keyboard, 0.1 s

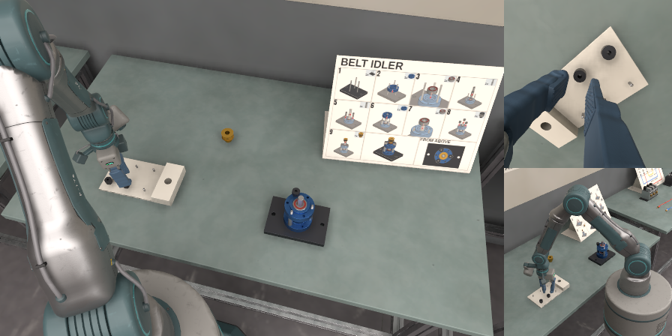R -392 879 583, 1 100 -1, -32 1 95, 28. Base. Camera 938, -3 83 56, 100 3 0

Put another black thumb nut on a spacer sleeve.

-
